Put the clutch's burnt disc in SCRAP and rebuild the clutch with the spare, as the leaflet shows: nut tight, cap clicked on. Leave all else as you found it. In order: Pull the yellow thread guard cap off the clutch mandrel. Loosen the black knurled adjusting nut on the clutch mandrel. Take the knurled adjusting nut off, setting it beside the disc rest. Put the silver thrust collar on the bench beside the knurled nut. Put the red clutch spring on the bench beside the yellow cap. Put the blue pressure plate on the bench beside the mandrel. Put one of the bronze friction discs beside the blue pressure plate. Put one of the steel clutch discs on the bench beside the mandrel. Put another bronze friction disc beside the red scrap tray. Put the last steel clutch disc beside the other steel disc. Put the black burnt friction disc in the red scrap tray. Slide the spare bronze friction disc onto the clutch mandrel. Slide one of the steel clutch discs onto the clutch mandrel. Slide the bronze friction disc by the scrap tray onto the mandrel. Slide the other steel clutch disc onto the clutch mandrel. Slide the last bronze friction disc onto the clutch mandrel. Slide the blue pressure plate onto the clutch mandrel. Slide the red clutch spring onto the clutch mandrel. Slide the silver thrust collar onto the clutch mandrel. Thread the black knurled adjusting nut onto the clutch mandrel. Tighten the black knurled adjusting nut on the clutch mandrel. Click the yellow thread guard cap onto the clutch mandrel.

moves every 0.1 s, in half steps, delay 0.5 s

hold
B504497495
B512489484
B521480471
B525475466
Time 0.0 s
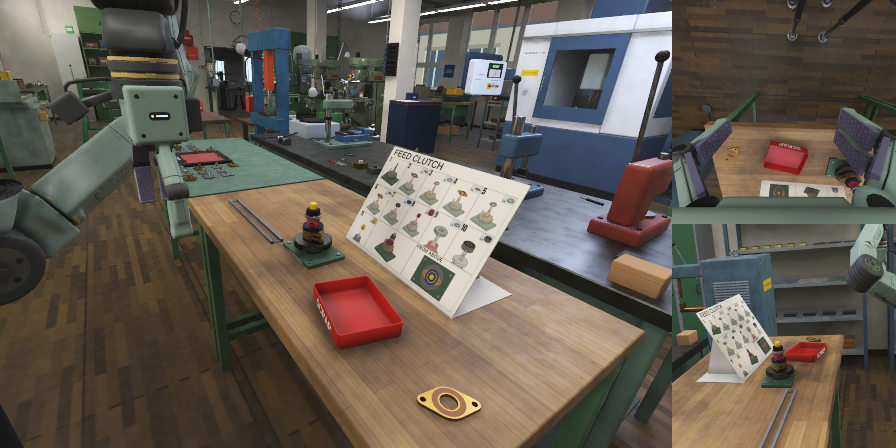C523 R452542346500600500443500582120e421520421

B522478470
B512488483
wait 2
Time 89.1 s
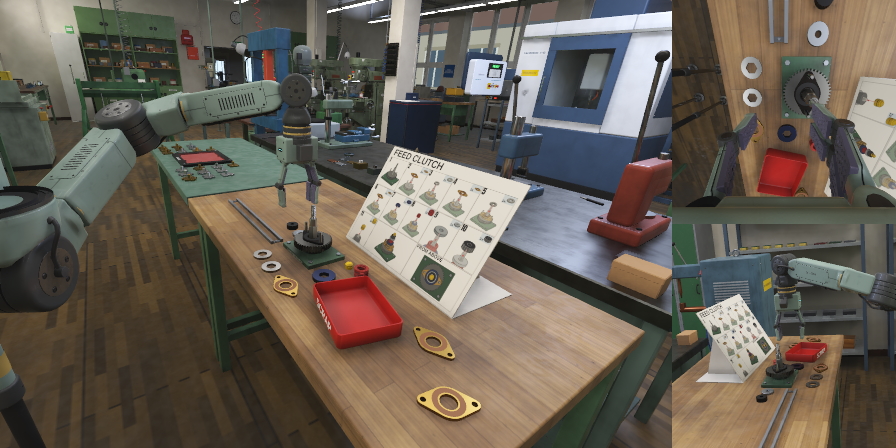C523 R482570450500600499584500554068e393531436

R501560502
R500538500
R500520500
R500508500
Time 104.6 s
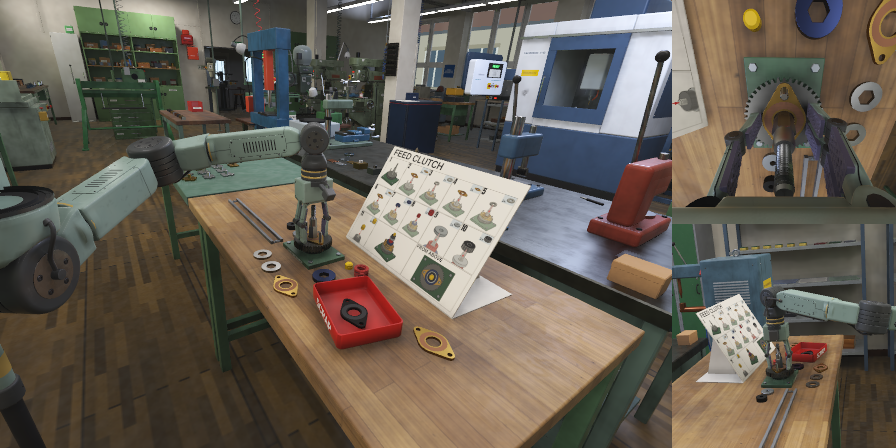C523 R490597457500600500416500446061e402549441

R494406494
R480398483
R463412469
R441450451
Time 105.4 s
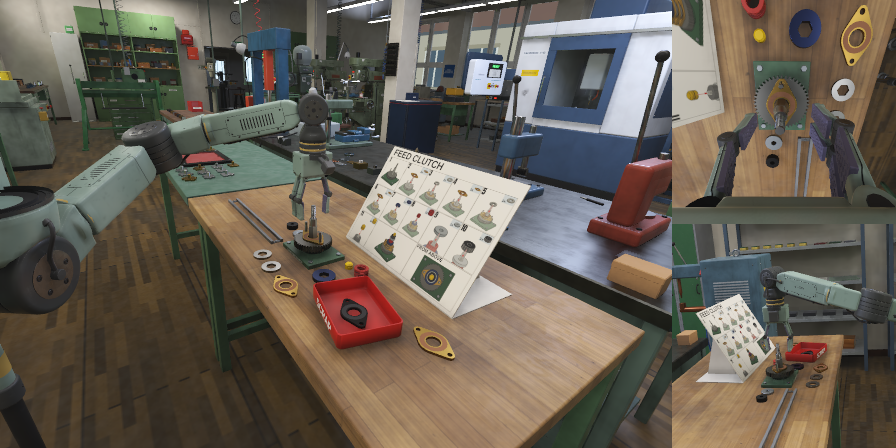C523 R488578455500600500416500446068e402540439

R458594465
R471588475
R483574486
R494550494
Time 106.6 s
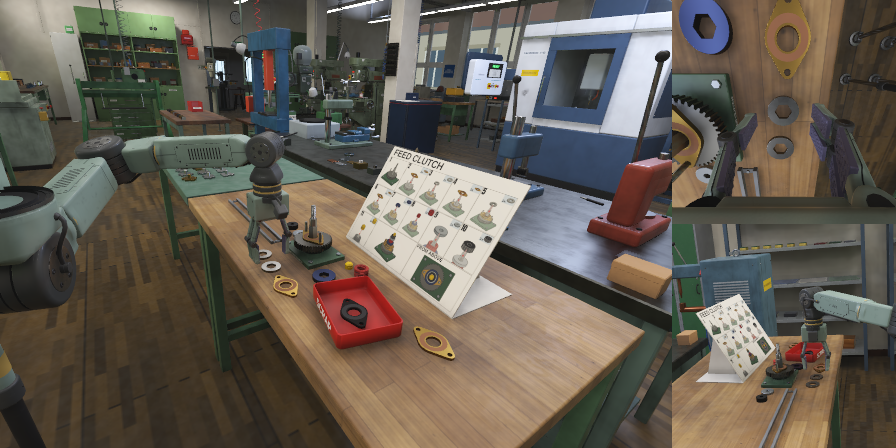C523 R465601435500600500415500447068e375550441

R500528500
R500514500
hold
hold
R500500500
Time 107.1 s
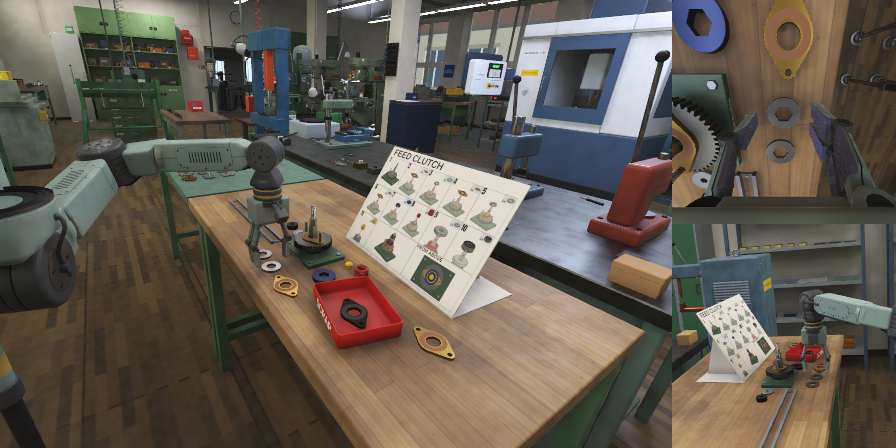C523 R465604435500600500415500447064e375552441

R500500500500500500482
hold
hold
hold
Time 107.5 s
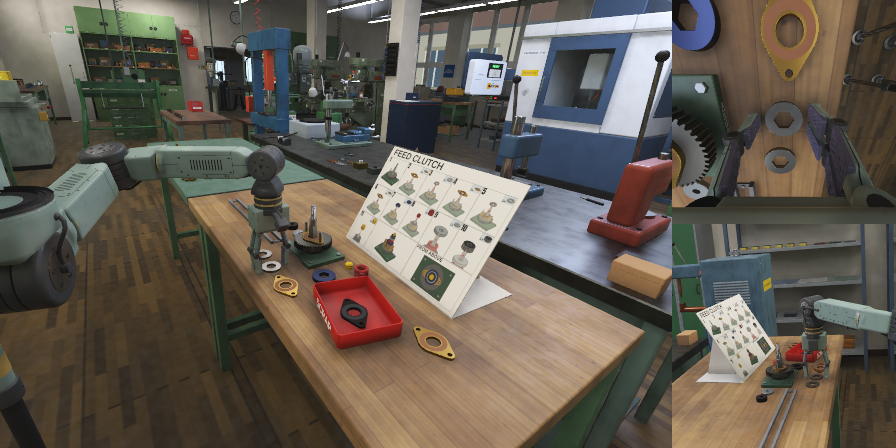C523 R465608436500600500415500447060e375554441

hold
hold
R500498500500500500493
R500482500
R501460502
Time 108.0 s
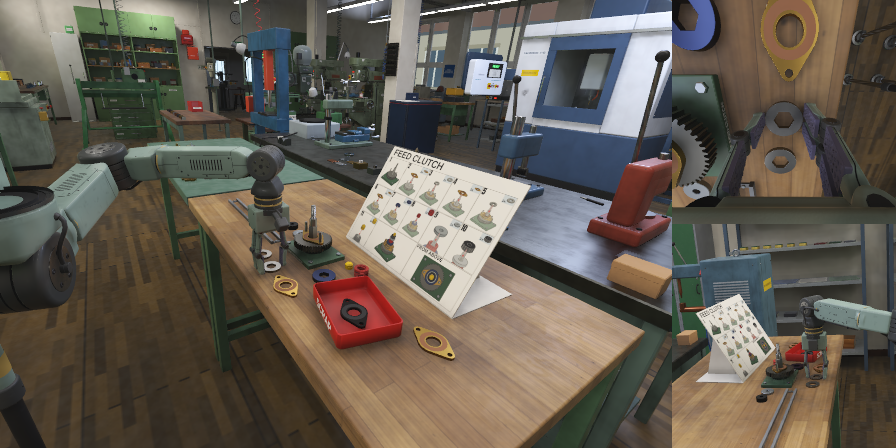C523 R465608436500600500415500447047e375554441

R506432506
R516410512500500500504
R528402523
R539402532
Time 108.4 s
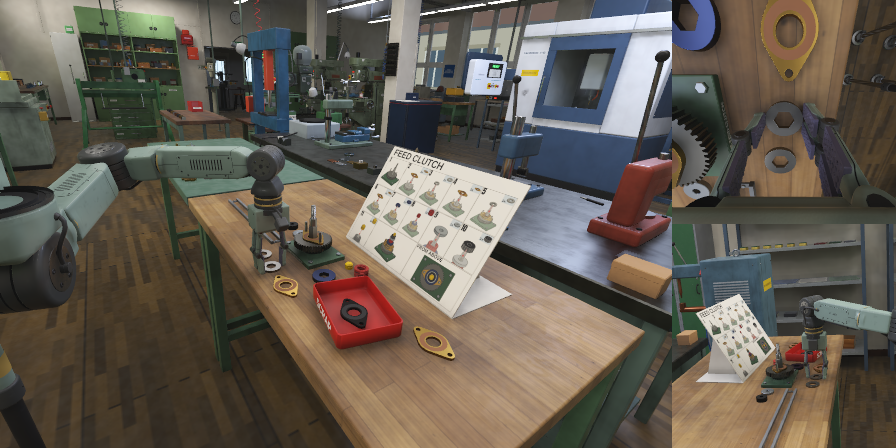C523 R465607436500600500415500447047e375554441

R548412540
R558418545
R565430553
R565446553
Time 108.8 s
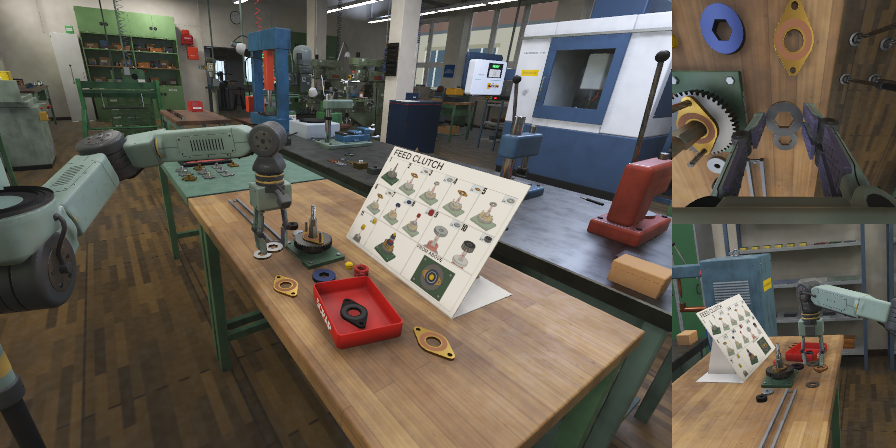C523 R467592437500600500415500447047e377547440

R559468549
R548488540
R532506528
R515514514
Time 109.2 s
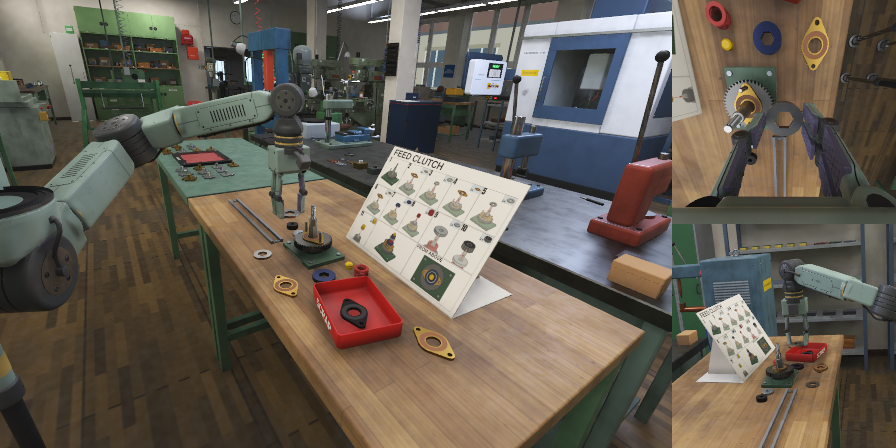C523 R478574446500600499415500447047e389538439

R504514505
hold
hold
hold
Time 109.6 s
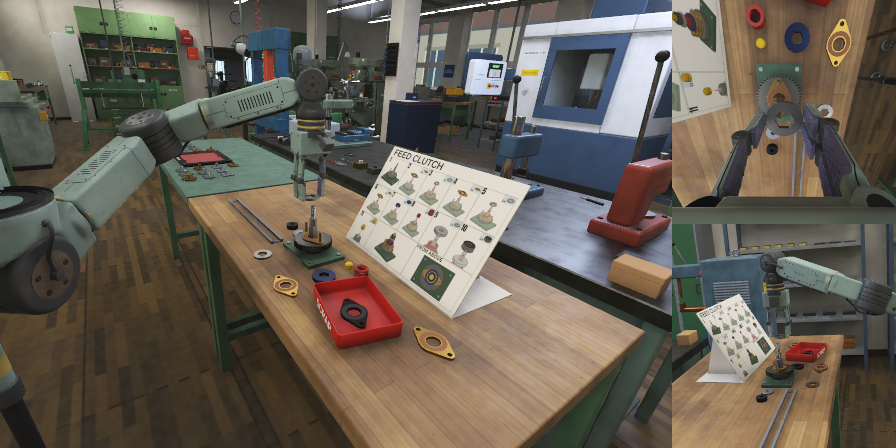C523 R489568456500600499415499447047e404535437

R500518500
R501536502
R499550502
R500556500
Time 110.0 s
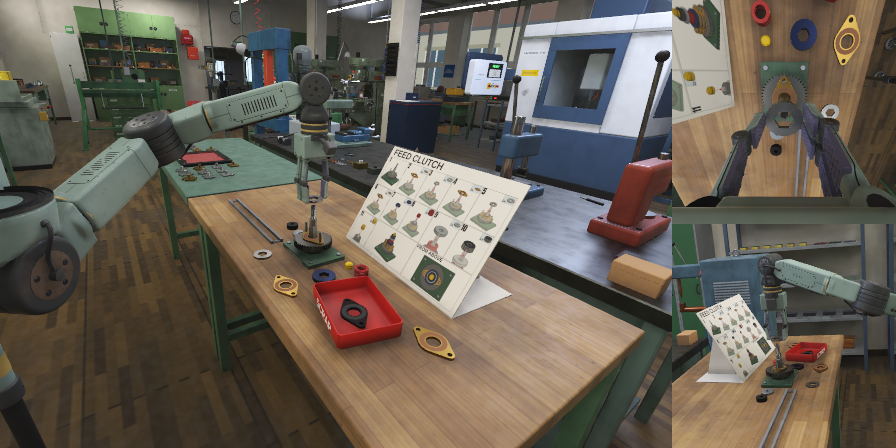C523 R490570457500600500415500447047e406536437

R499558498
R500560500
R500558500
R500554500
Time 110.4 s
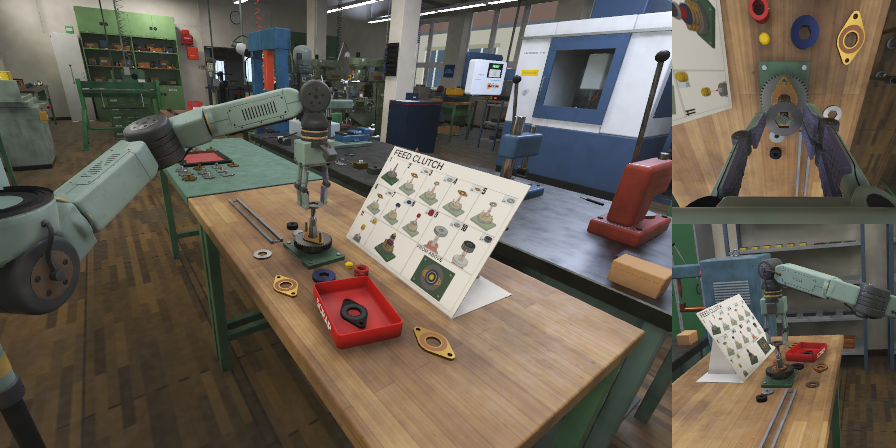C523 R490575457500600500415500447047e405538437

R500544500
R500528500
R500512500
hold
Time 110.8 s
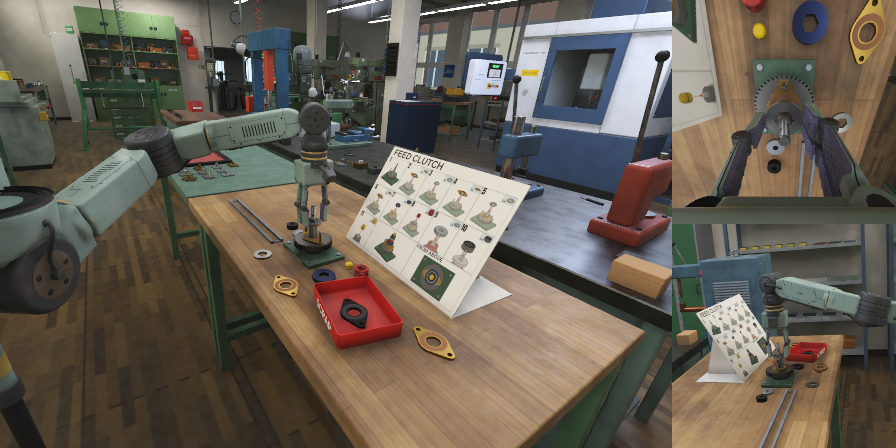C523 R490587457500600500415500447047e403544440

hold
hold
R500500500500500500521
hold
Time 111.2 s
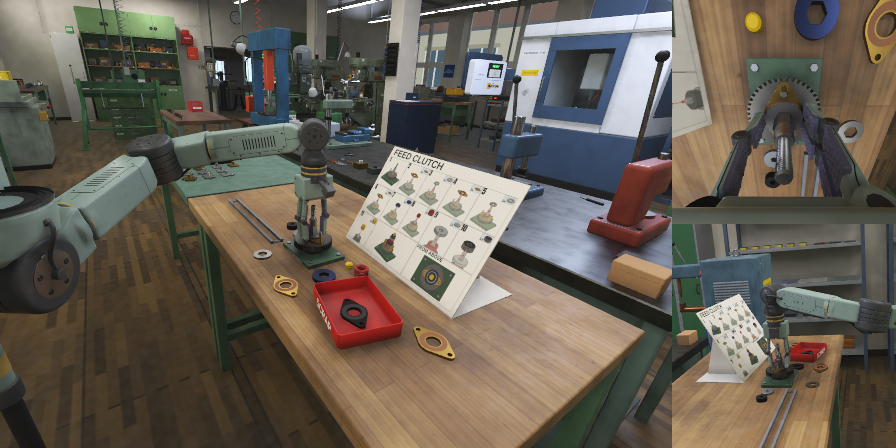C523 R490595457500600500415500447047e402548441

hold
hold
hold
hold
R501498498
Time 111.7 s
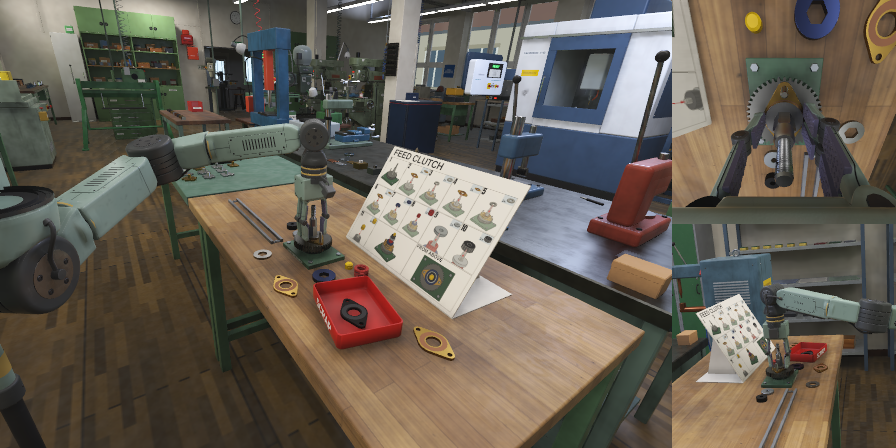C523 R490595457500600500415500447049e402548441

R503486497
R507472489
R523464466
R541468437
R558478415
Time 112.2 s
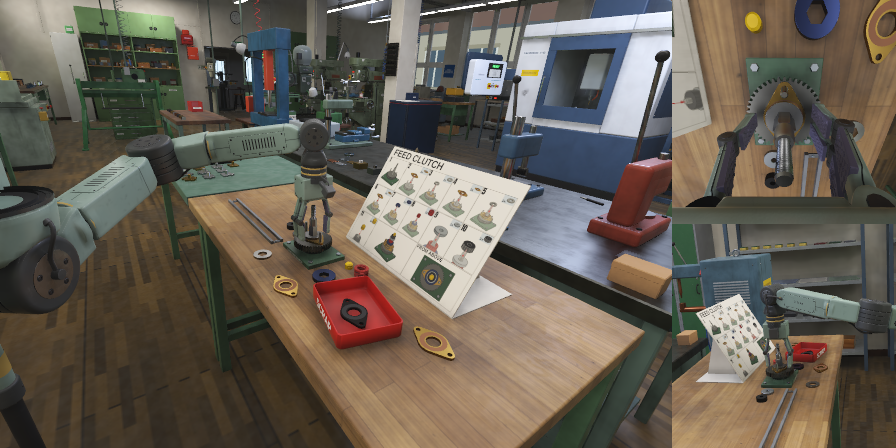C523 R490595457500600500415500447068e402548441

R565486405
R565492405
R568496402
R566498402
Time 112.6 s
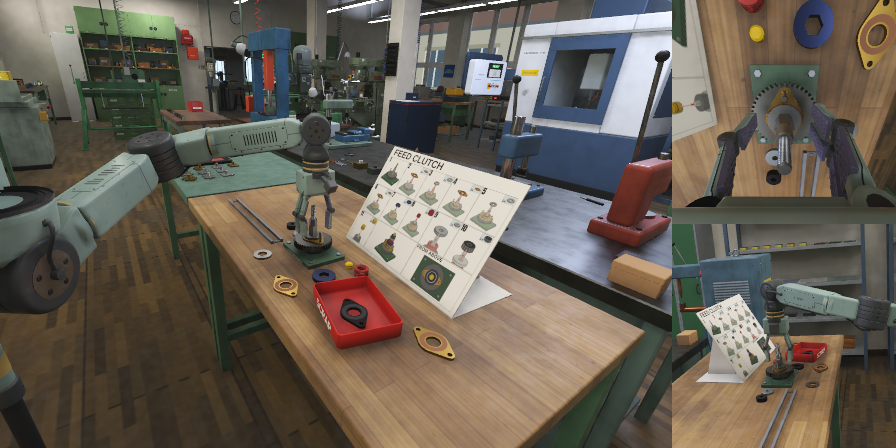C523 R492591454500600500415500447068e404546440

R568500400
R566504400
R564506403
R568510400
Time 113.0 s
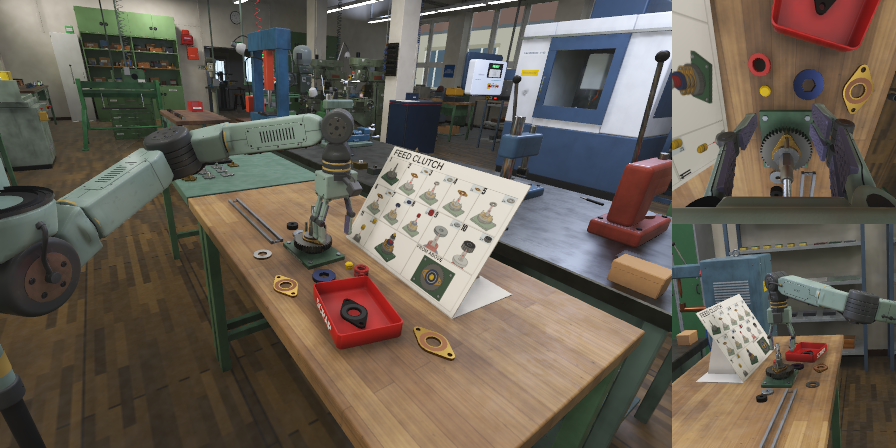C523 R505587435500600500416500447068e416543437

R567512404
R566514402
R566518402
R565524405
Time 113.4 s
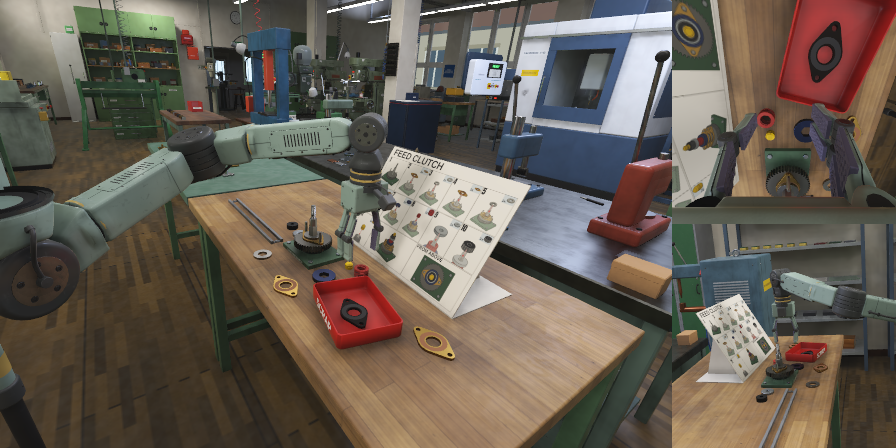C523 R519587415500600500416500446068e431542430

R561532412
R549536428
R537538445
R522534468
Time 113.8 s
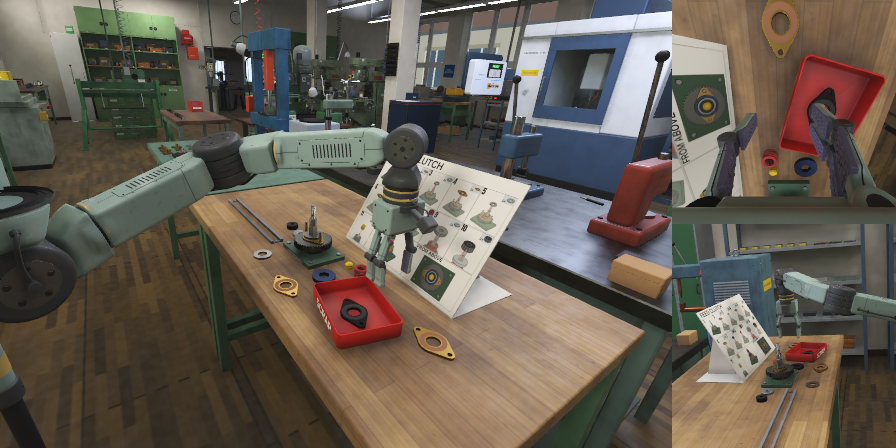C523 R533589395500600500416500446068e448542419

R510524486
R503512497
hold
hold
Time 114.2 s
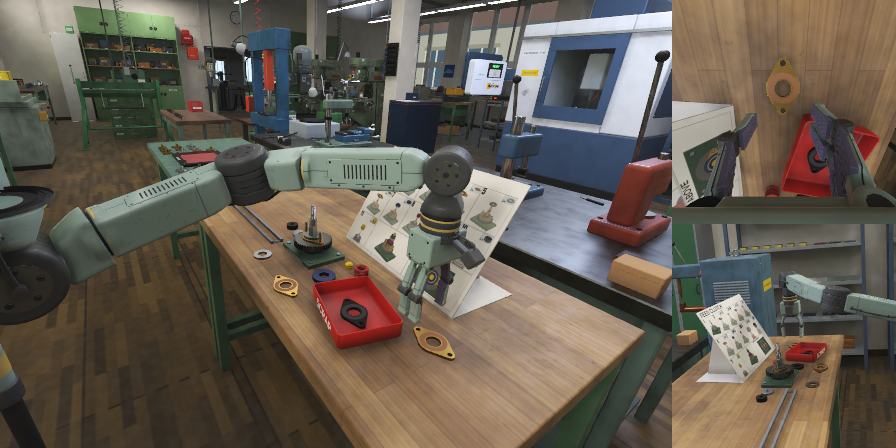C523 R546595376500600500415500447068e461546406

hold
R500518500
R500534500
R501538502
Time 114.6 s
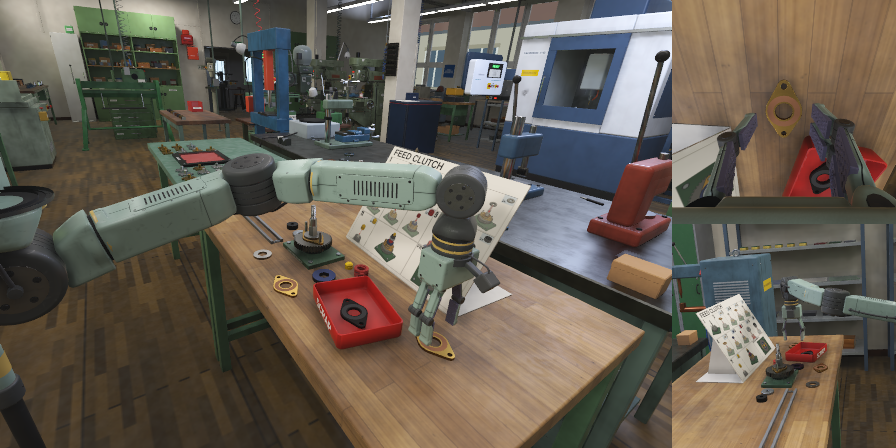C523 R549601372500600500415500447068e464549402

R500528500
R500514500
R500506500
hold
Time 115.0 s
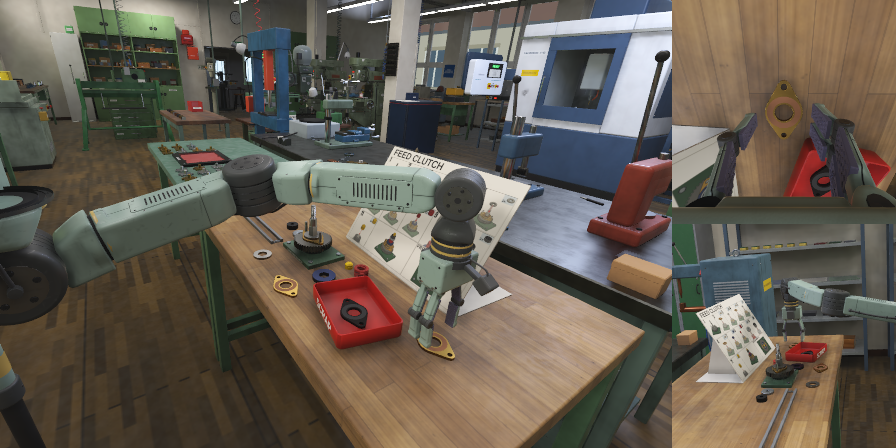C523 R549603372500600500416500447068e464549403

hold
R500500500500500500482
hold
hold
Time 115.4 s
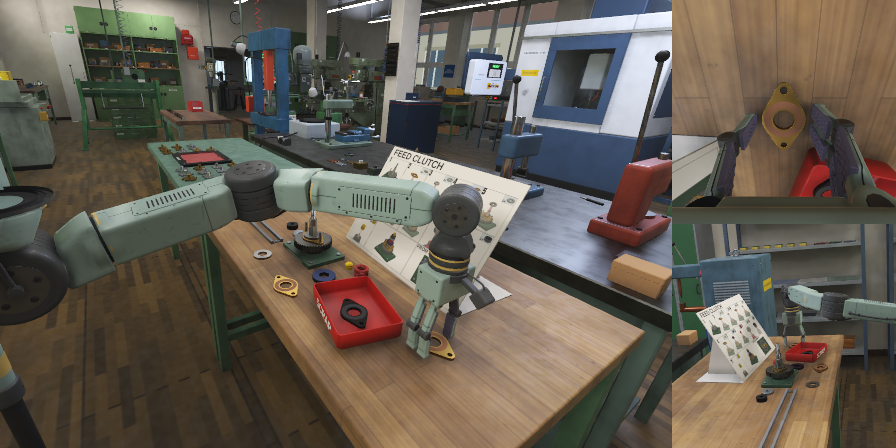C523 R549608372500600500415500447068e464552404

hold
hold
hold
R500496500500500500493
R500480500500500500504
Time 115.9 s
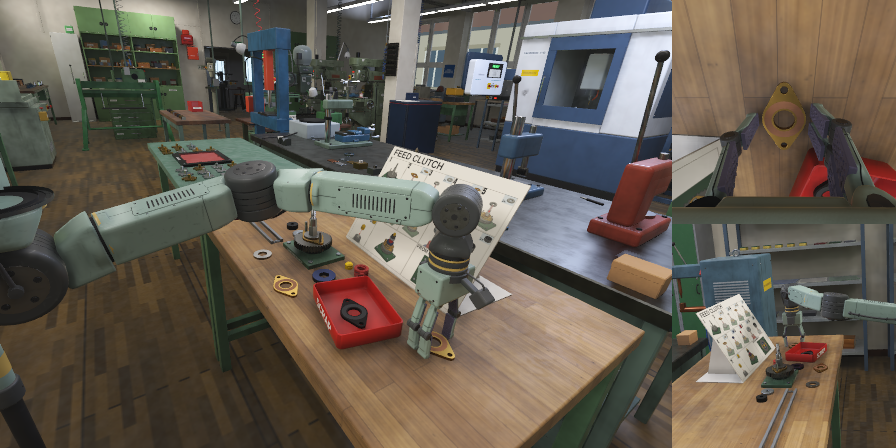C523 R549608372500600500415500447061e464552404

R499460502
R487436519
R472420540
R458420561
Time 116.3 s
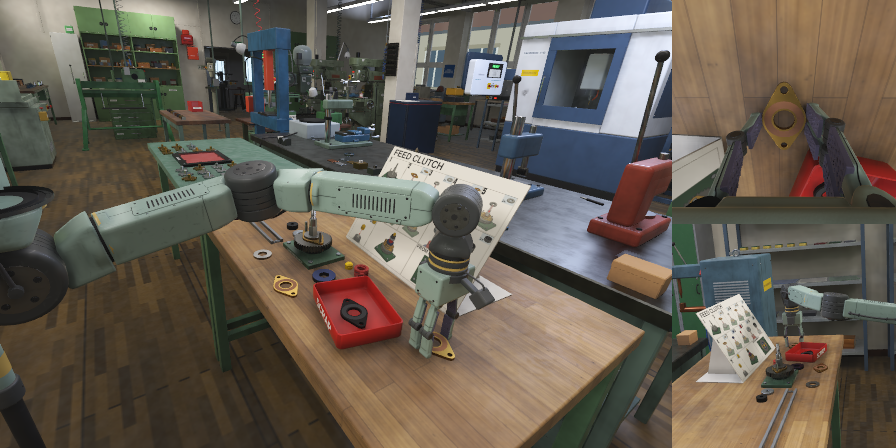C523 R549608372500600500415500447055e464552404

R450430574
R446442582
R444450584
R442456585
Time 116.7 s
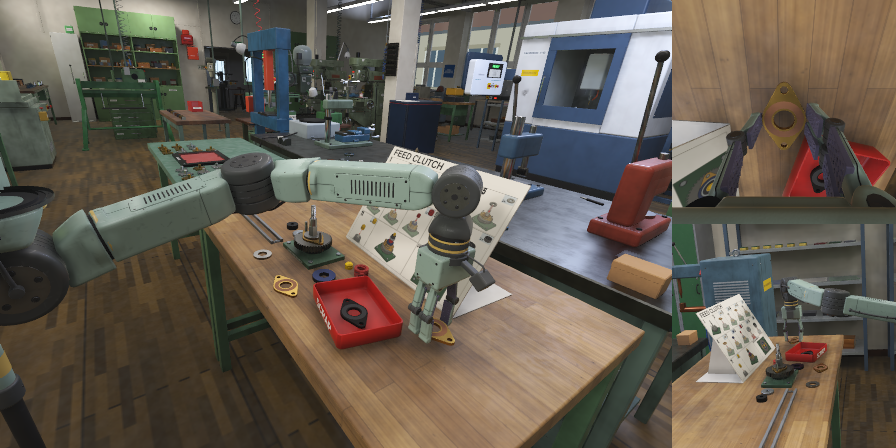C523 R548599375501600500415501447055e463549404

R440458590
R441464587
R439466588
R436468593
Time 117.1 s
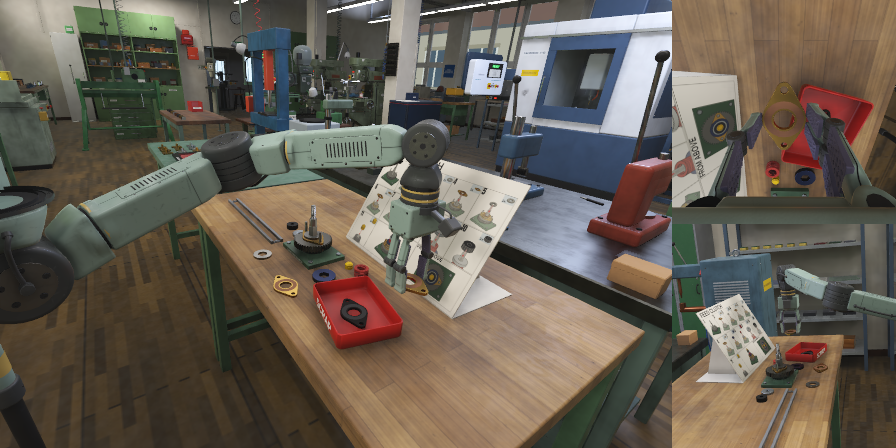C523 R537585390501600500416501447055e453541414

R438472590
R438476592
R440478590
R436480593
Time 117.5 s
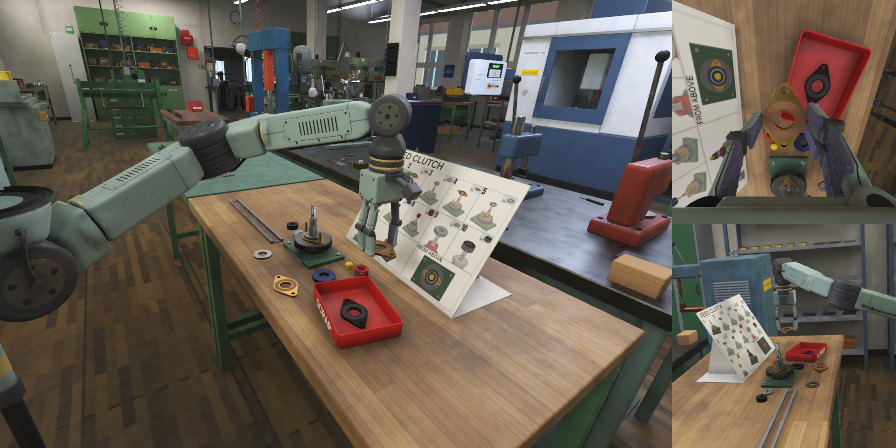C523 R524577408501600500415501447055e439537423

R436482593
R438486592
R442492585
R450500574
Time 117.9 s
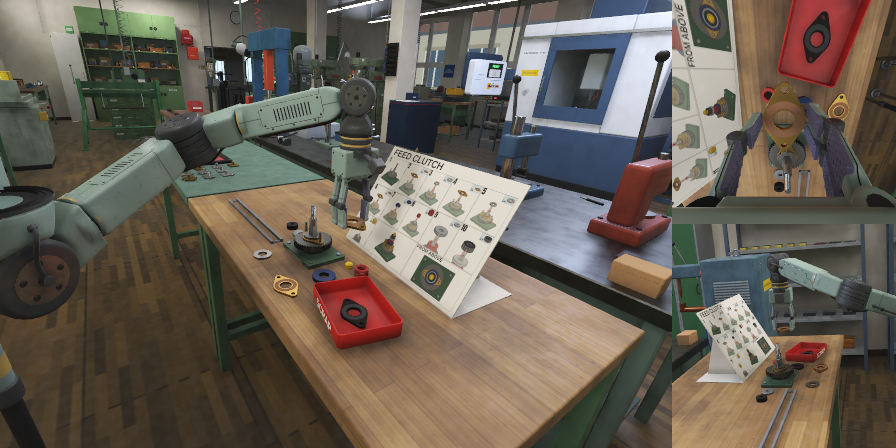C523 R511571427501600500415501447055e425535430

R459506558
R476512537
R487512521
R496510507
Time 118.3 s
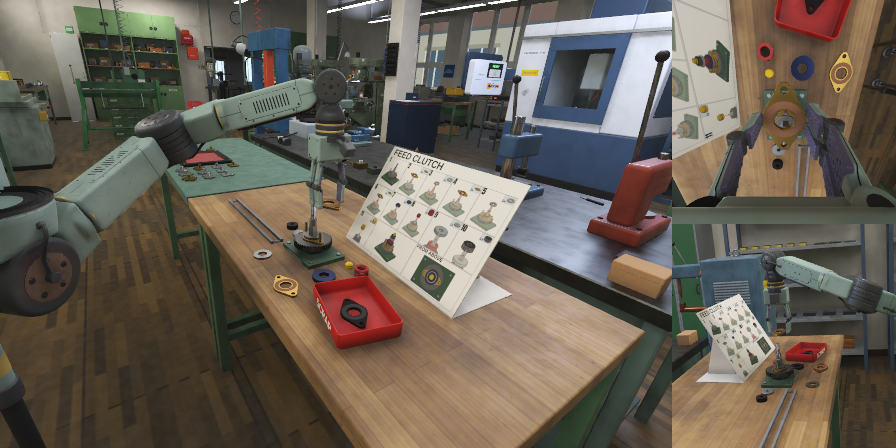C523 R497568446501600500415500447055e413535435

hold
hold
hold
R500514500
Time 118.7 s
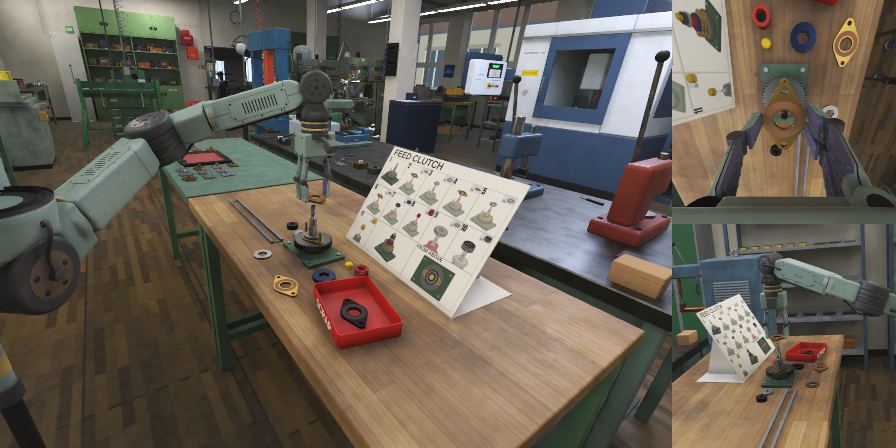C523 R490569457500600500415500447055e406536437

R498532501
R498548501
R500552500
R502556499
R500556500
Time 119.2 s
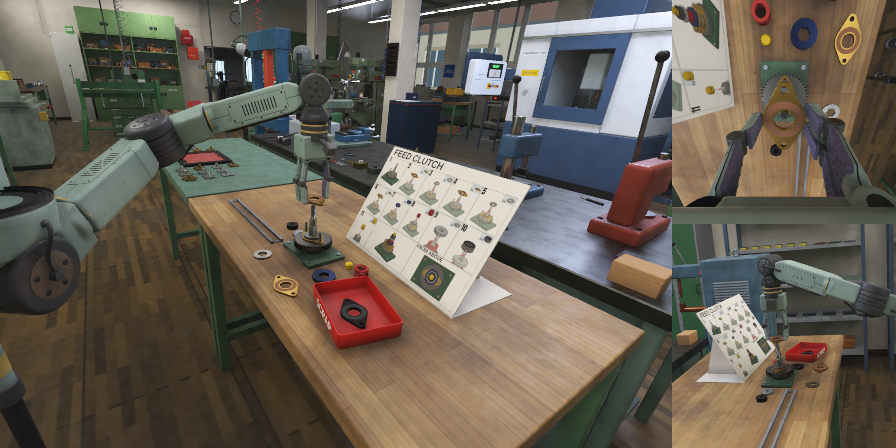C523 R490570457500600500415500447055e406537437

R500556500
R500548500
R498538501
R500528500
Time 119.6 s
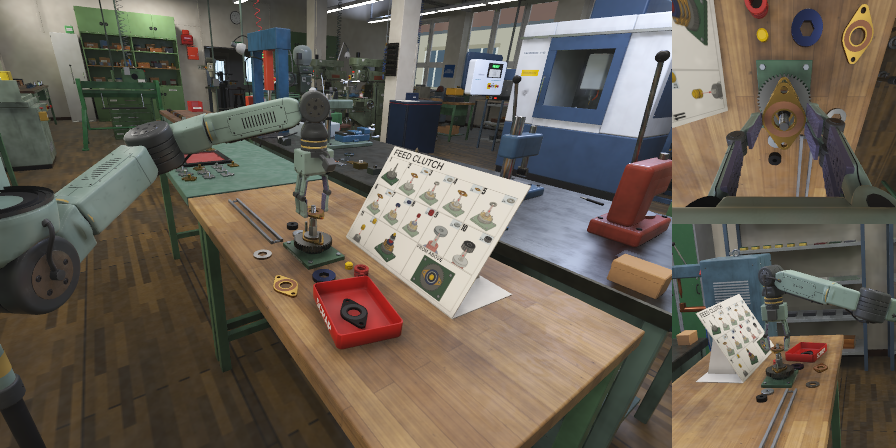C523 R490581457500600500416500447055e404541439

R500512500
hold
R500500500
hold
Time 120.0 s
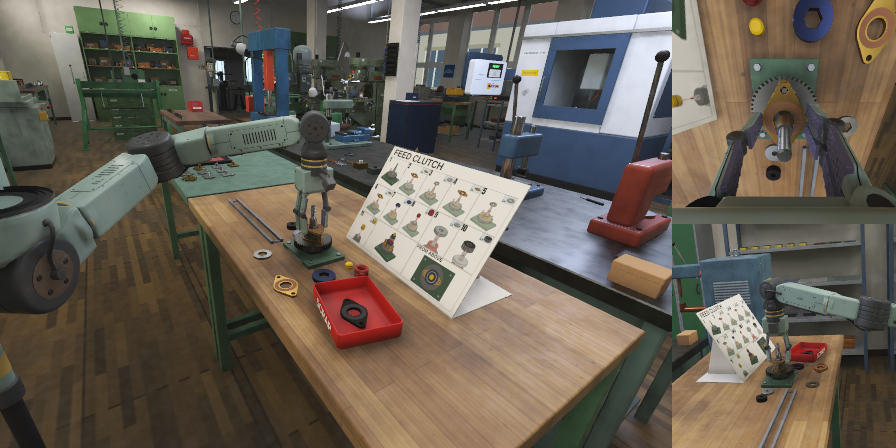C523 R490592457500600500416500447055e403547441

R500500500500500500513
hold
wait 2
R500498500
R500482500
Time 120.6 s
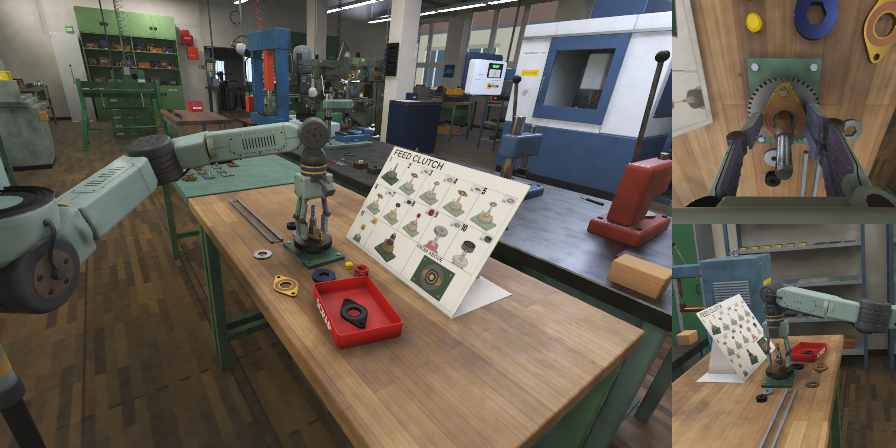C523 R490594457500600500415500447055e402548441

R500458500
R496426499
R489408497
R474406496
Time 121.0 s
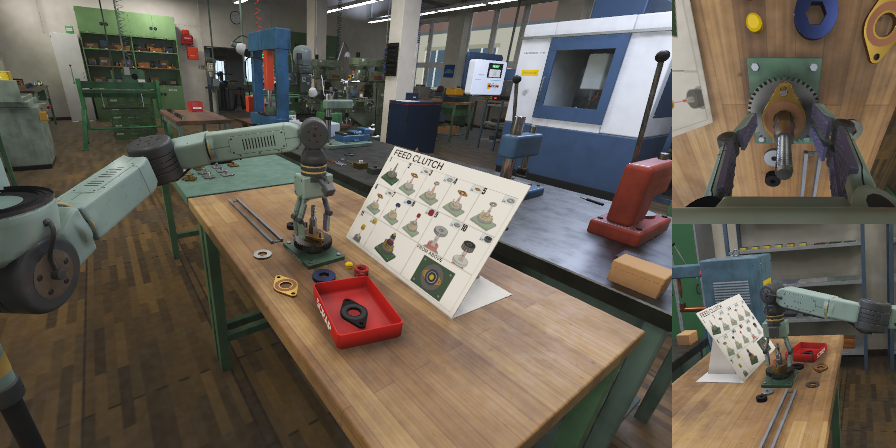C523 R490594457500600500416500447068e402548441

R456422493
R434470489
R419514487
R417552488
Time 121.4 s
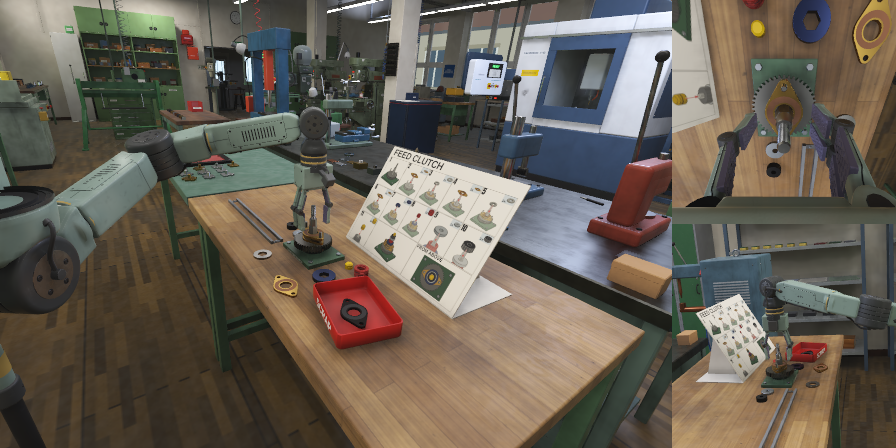C523 R489588457500600500415500447068e402544440

R423574488
R429588488e418522498
R440588489e427516493
R453576491e446522496
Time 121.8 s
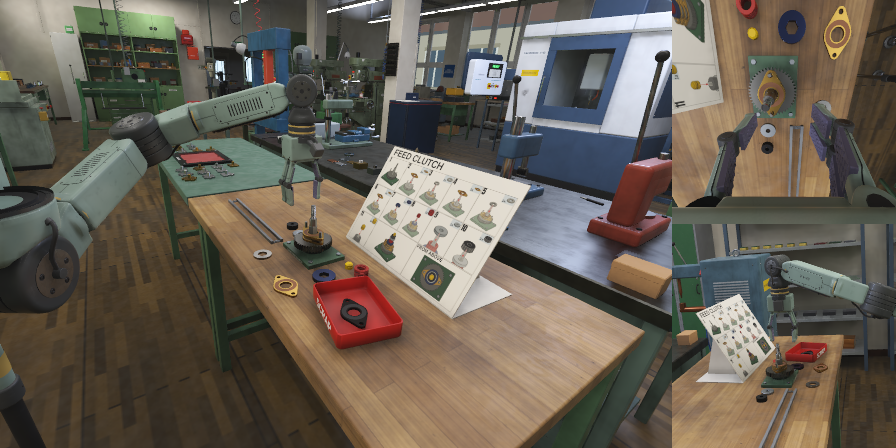C523 R480571455501600501415501447068e395537438

R469566495
R482548497
R493530498
R498514499
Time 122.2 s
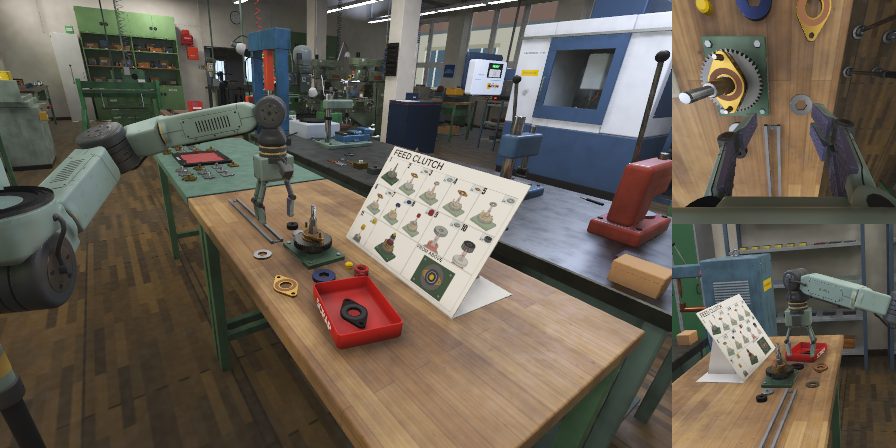C523 R464585453501600501416501446068e376543439

hold
hold
hold
R500518500500500500492
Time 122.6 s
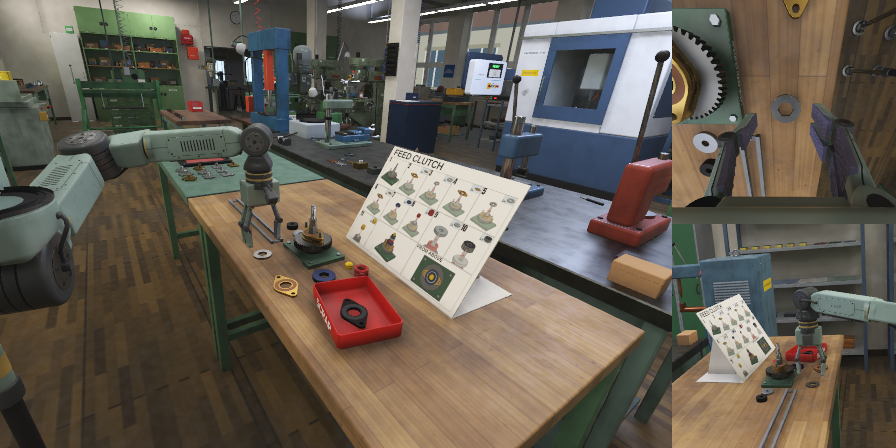C523 R457599451500600500416500447068e368548438

R499534502
R499538502
R500526500
R499514498
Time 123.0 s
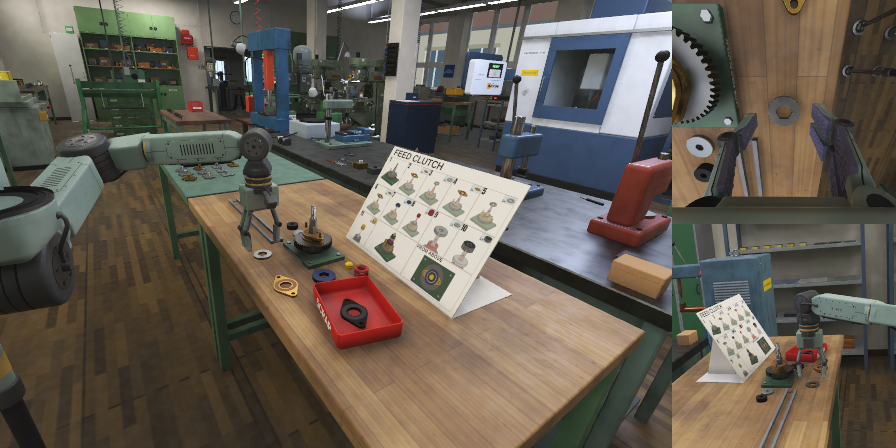C523 R457601451500600500415500447068e367549439

hold
hold
R500500500
R500500500500500500482
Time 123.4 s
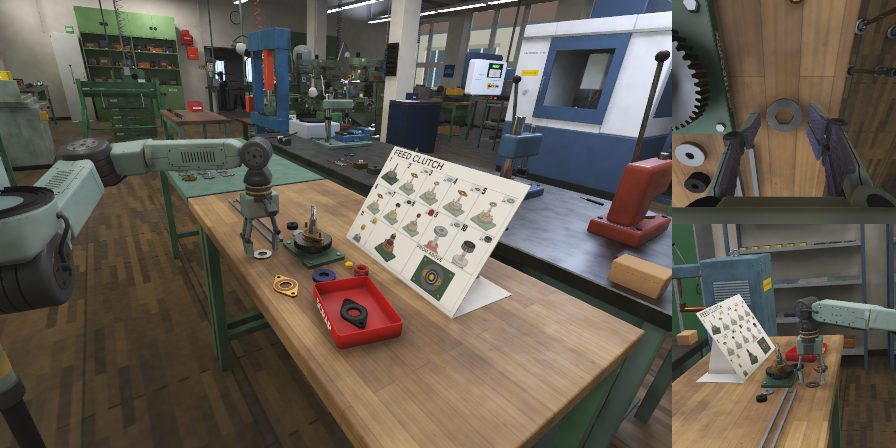C523 R456607452500600500416500447060e367551439

hold
hold
hold
hold
hold
